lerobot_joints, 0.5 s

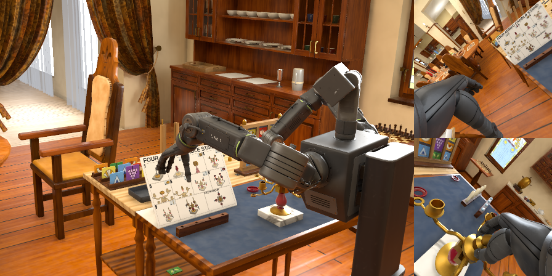R joints 126 25 -146 114 100 -81 165, 443 -243 197, 0 0 -100, -10 -99 0, 18, tips 9 23 104, 22 53 106, 5 55 105, -8 36 47, -18 35 43. L joints 52 126 -38 121 114 -58 6, 342 455 404, 0 0 -100, -100 0 0, 81, tips 13 10 103, 18 -89 104, 3 -90 105, -11 -90 102, -24 -88 86. Torso joints 762. Base. Camera -657 1361 918, 67 -69 -28, -71 -70 3
{"right_j1.pos": 126.2, "right_j2.pos": 24.9, "right_j3.pos": -146.3, "right_j4.pos": 113.6, "right_j5.pos": 99.6, "right_j6.pos": -80.6, "right_j7.pos": 164.5, "right_grip.pos": 23, "right_thumb_x.pos": 9.4, "right_thumb_y.pos": 22.9, "right_thumb_z.pos": 104.4, "right_index_x.pos": 21.6, "right_index_y.pos": 52.6, "right_index_z.pos": 105.7, "right_middle_x.pos": 5.1, "right_middle_y.pos": 55.3, "right_middle_z.pos": 105.5, "right_ring_x.pos": -8.5, "right_ring_y.pos": 36.3, "right_ring_z.pos": 47.0, "right_little_x.pos": -18.3, "right_little_y.pos": 35.1, "right_little_z.pos": 42.9, "left_j1.pos": 52.4, "left_j2.pos": 126.2, "left_j3.pos": -38.2, "left_j4.pos": 120.6, "left_j5.pos": 114.4, "left_j6.pos": -58.3, "left_j7.pos": 6.5, "left_grip.pos": 100, "left_thumb_x.pos": 12.6, "left_thumb_y.pos": 10.4, "left_thumb_z.pos": 103.3, "left_index_x.pos": 17.7, "left_index_y.pos": -89.1, "left_index_z.pos": 104.2, "left_middle_x.pos": 3.4, "left_middle_y.pos": -89.6, "left_middle_z.pos": 105.2, "left_ring_x.pos": -10.6, "left_ring_y.pos": -90.1, "left_ring_z.pos": 102.1, "left_little_x.pos": -23.7, "left_little_y.pos": -87.9, "left_little_z.pos": 85.7, "t1.pos": 762.2, "forward.pos": 0.0, "left.pos": 0.0, "turn_left.pos": 0.0}

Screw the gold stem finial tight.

{"right_j1.pos": 130.9, "right_j2.pos": 37.2, "right_j3.pos": -149.0, "right_j4.pos": 131.2, "right_j5.pos": 64.7, "right_j6.pos": -71.8, "right_j7.pos": 138.2, "right_grip.pos": 37, "right_thumb_x.pos": 10.0, "right_thumb_y.pos": 16.8, "right_thumb_z.pos": 104.7, "right_index_x.pos": 21.1, "right_index_y.pos": 59.8, "right_index_z.pos": 105.7, "right_middle_x.pos": 5.1, "right_middle_y.pos": 60.8, "right_middle_z.pos": 105.3, "right_ring_x.pos": -8.5, "right_ring_y.pos": 35.4, "right_ring_z.pos": 47.9, "right_little_x.pos": -17.9, "right_little_y.pos": 34.7, "right_little_z.pos": 43.7, "left_j1.pos": 52.2, "left_j2.pos": 126.2, "left_j3.pos": -38.0, "left_j4.pos": 120.6, "left_j5.pos": 114.3, "left_j6.pos": -58.4, "left_j7.pos": 6.6, "left_grip.pos": 100, "left_thumb_x.pos": 12.6, "left_thumb_y.pos": 10.4, "left_thumb_z.pos": 103.3, "left_index_x.pos": 17.7, "left_index_y.pos": -89.1, "left_index_z.pos": 104.2, "left_middle_x.pos": 3.4, "left_middle_y.pos": -89.6, "left_middle_z.pos": 105.2, "left_ring_x.pos": -10.6, "left_ring_y.pos": -90.1, "left_ring_z.pos": 102.1, "left_little_x.pos": -23.7, "left_little_y.pos": -87.9, "left_little_z.pos": 85.7, "t1.pos": 762.1, "forward.pos": 0.0, "left.pos": -0.1, "turn_left.pos": 0.0}
